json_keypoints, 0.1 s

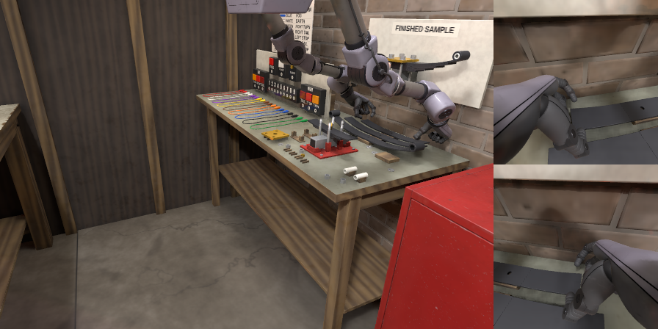R 608 -174 905, 0 54 -84, 99 -13 -8, 33, tips 15 14 111, 24 80 113, 5 43 74, -11 40 66, -27 38 60. L 613 143 905, -1 -55 -84, -99 -9 7, 33, tips 15 -13 111, 24 -79 113, 5 -44 74, -11 -40 66, -27 -38 59. Base. Camera -534 -977 1353, 39 82 -41, 90 -43 -1
{"right": {"points": [607.1, -239.1, 1006.3, 581.4, -170.5, 907.6, 633.8, -177.5, 903.3], "thumb": [15.3, 13.5, 111.1], "index": [23.8, 79.6, 112.6], "middle": [5.0, 43.5, 74.5], "ring": [-11.3, 40.4, 66.3], "little": [-27.1, 37.6, 59.5]}, "left": {"points": [614.4, 208.4, 1005.2, 586.7, 140.5, 906.5, 639.5, 145.4, 902.7], "thumb": [15.3, -13.3, 111.4], "index": [23.8, -79.4, 112.6], "middle": [5.0, -43.7, 74.2], "ring": [-11.3, -40.1, 66.3], "little": [-27.1, -37.7, 59.3]}, "base": [0.0, 0.0, 0.000]}

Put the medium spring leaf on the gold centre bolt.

{"right": {"points": [606.2, -237.6, 997.0, 581.4, -168.9, 898.2, 633.5, -175.9, 894.3], "thumb": [15.4, 13.4, 111.1], "index": [23.6, 79.7, 112.6], "middle": [5.0, 43.1, 74.5], "ring": [-11.3, 40.3, 66.6], "little": [-27.1, 37.6, 59.6]}, "left": {"points": [614.3, 206.7, 997.5, 586.8, 138.7, 898.9, 639.7, 143.9, 895.0], "thumb": [15.4, -13.1, 111.3], "index": [23.7, -79.5, 112.6], "middle": [5.0, -43.7, 74.1], "ring": [-11.3, -40.0, 67.1], "little": [-26.9, -38.1, 59.1]}, "base": [-0.1, 0.1, 0.000]}
